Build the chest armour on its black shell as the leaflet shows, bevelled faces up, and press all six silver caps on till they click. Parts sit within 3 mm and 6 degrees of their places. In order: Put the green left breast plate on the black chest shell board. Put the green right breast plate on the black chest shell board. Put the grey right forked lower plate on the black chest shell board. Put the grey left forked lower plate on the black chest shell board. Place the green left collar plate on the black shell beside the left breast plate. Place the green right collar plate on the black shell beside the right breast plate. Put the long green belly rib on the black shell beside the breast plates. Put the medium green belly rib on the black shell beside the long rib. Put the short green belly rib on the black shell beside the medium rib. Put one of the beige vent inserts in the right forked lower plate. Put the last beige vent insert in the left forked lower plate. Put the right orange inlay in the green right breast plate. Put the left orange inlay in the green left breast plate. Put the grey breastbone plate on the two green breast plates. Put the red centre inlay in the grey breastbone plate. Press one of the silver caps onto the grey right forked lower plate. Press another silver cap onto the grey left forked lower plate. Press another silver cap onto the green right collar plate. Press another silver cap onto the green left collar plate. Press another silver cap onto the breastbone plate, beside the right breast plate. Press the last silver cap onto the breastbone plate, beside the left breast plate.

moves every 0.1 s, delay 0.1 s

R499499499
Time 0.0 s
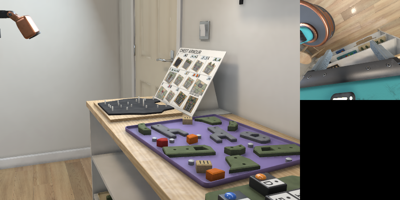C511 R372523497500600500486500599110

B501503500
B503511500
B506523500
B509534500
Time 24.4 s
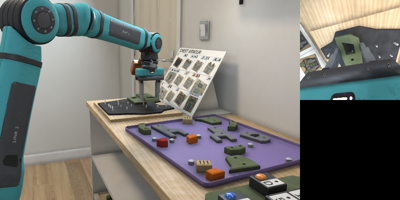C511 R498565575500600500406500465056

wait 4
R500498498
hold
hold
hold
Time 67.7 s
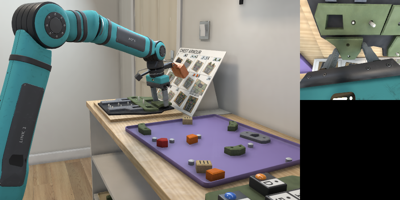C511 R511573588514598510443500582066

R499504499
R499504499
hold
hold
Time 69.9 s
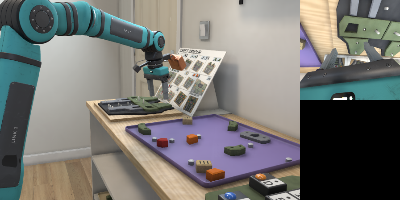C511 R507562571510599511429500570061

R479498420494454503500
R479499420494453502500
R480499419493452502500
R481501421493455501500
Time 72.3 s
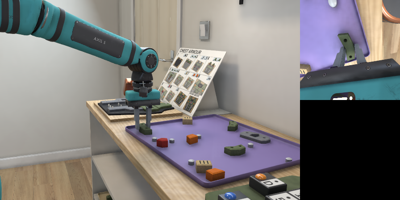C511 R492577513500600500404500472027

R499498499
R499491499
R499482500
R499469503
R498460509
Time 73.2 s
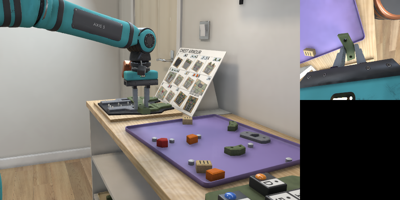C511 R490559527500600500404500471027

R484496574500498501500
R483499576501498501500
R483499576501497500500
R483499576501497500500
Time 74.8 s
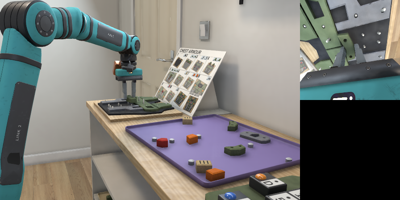C511 R476568595500600500406500465027

hold
R499499499500501500500
R498500499500502500500
R497501499500503501500
R497502499
R498503499500502501500
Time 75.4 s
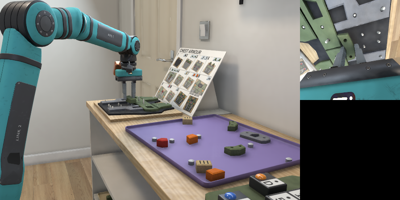C511 R475569595499600500405499467027

R499504499
R499504499
R499504499
R499504499
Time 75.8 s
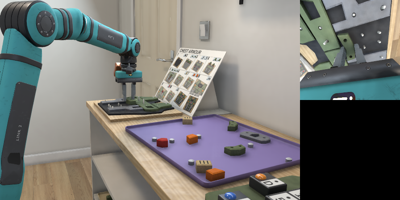C511 R475570595499600500405499468027

R500505499
R500505499
R500504499
R499502499
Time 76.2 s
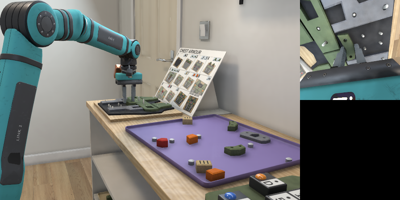C511 R475573595499600500405499468027

hold
hold
R499500499500500500514
R499500499500500500512
hold
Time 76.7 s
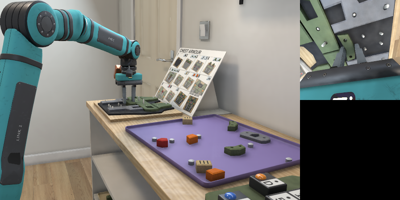C511 R475573595499600500405499468041

hold
R500494500
R500486500
R503476494
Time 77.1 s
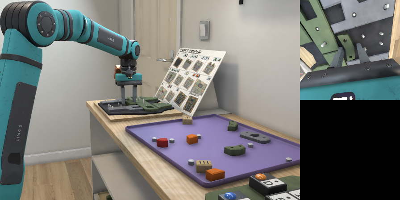C511 R475572595499600500405499468039

R509469484
R521471469500501500500
R534480453500503499500
R543490441500507499500
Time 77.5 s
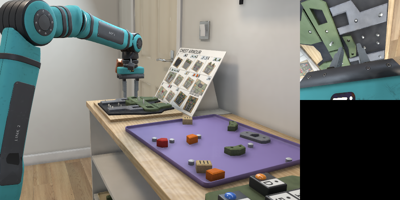C511 R480563589499600500405499469039

R547496434500510500500
R550498434500513500500
R552499435499514500500
R556499439499515499500
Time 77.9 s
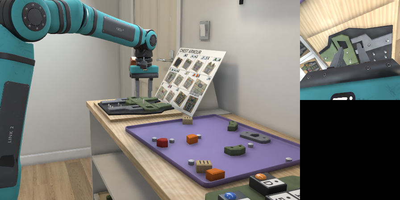C511 R497562566499600501402499481039

R559498442499516499500
R563498446500516499500
R567499450500516499500
R570499456499516499500
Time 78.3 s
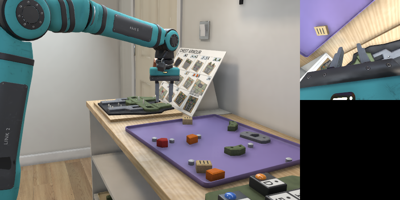C511 R518562547499600501400499500039

R573499461499516499500
R575499464499515499500
R577500466499514499500
R575501469499513499500
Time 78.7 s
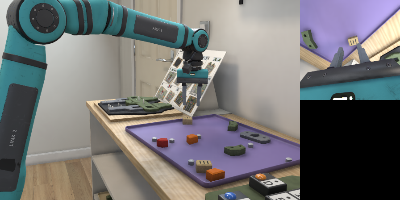C511 R544562533499600501402499519039

R571504471500510499500
R560511475500507499500
R547519481
R530523488
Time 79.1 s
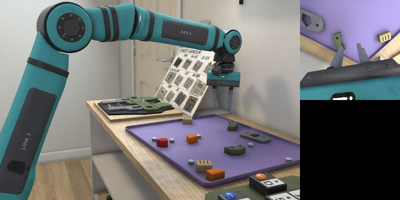C511 R567564523499600501405499530039

R515521494
R505514497
hold
hold
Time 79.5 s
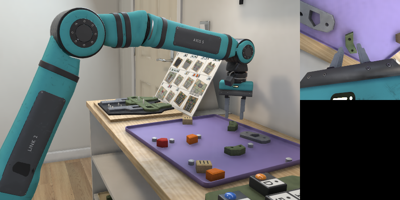C511 R573571521500600500405499531039

hold
hold
R500495502500498500496
R501492505500494500500
R502493510500485500500
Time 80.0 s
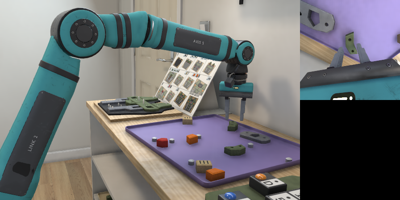C511 R574571522500600500404500530035

R503498512500478500500
R503503510500481500500
R502504506
hold
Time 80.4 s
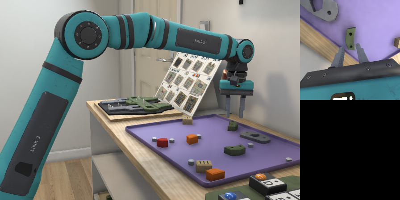C511 R575571526500600500400500508035

R499501500
hold
R499499499
hold
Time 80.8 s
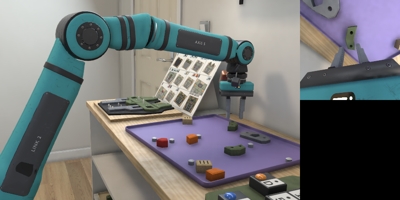C511 R575572526500600500400500507035

hold
R499502499
R499507499
R499513499
R499515499
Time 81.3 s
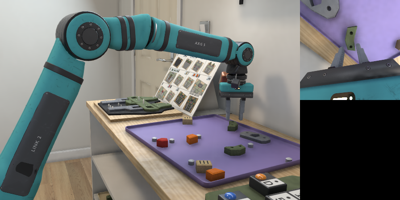C511 R575574526500600500400500507035

R499513499501499499500
R499510499
hold
R499502499500500500479
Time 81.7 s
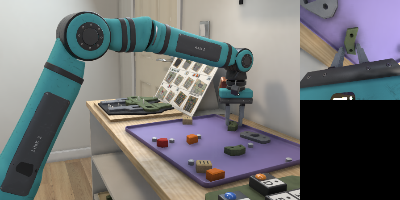C511 R575579526500600501400500507035

hold
hold
hold
R500497499
R500491499
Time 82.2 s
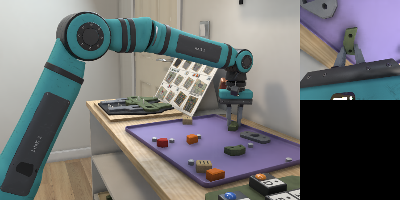C511 R574579526500600500400500507024

R499481499
R495467500500501500500
R488457502500503500500
R470457507500508500500
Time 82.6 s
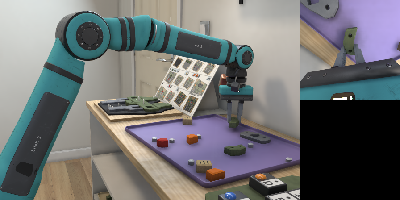C511 R574572526500600500400500507024

R451463512500516500500
R434476517500526500500
R427488518500536500500
R425496519500545500500
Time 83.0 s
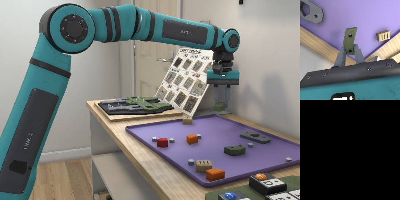C511 R557561531500600500404500529024

R424498520500551500500
R425498522501554500500
R425498524501554500500
R427499528501554501500
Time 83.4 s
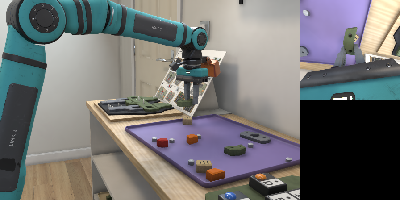C511 R531560539501600500439501580024

R429499533500555501500
R433499537500554501500
R436498540500553500500
R440498544500552500500
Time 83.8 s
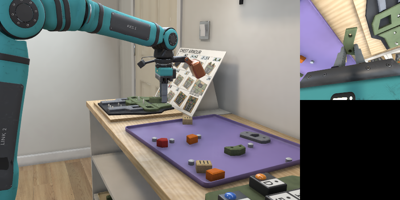C511 R506561551500600500502500600024

R442498547500552501500
R444499551500549501500
R445499553501545501500
R448502553501535501500
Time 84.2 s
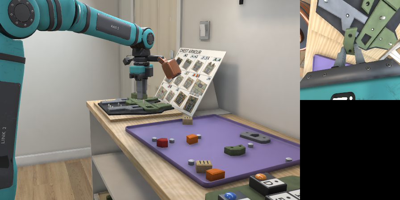C511 R486560568501600500560500580024

R452505549501526501500
R461512539500515501500
R472519528500508501500
R484520516
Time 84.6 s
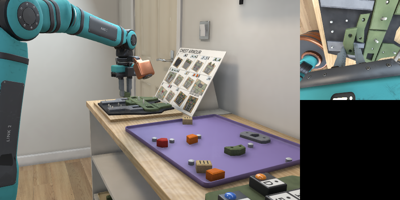C511 R470563584500600500581500559024

R493517507501501500500
R497510502
hold
hold
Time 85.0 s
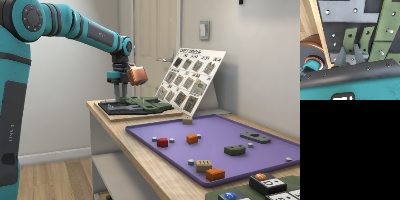C511 R467569587500600500582500557024

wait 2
R500499498
R500500497500501500500
R500501496
R499502496
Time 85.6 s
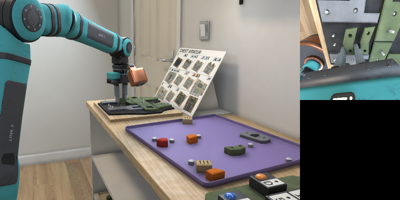C511 R467570587500600500582500557024

R499502497
R499503498
R499504499
R499505499
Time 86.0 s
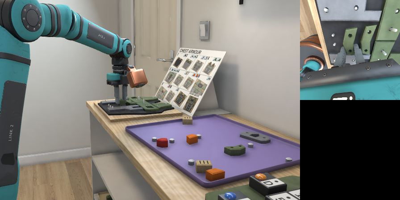C511 R467571586500600500582500557024

R499505499
R500504499
R500506499
R500504499
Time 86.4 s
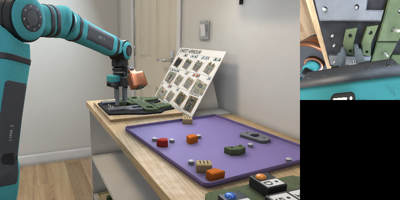C511 R467573586500600500582500557024

R499503499
hold
hold
R499500499500500500514
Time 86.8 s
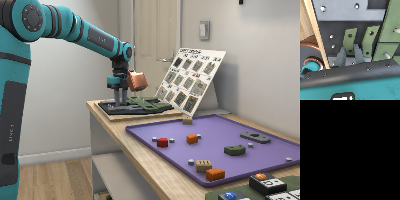C511 R467574586500600500582500557024

R499500499500500500509
hold
hold
R499495499
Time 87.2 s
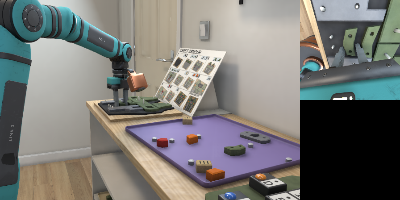C511 R467575586500600500582500557033

R500487499
R502477496
R507467488
R517466476500498500500
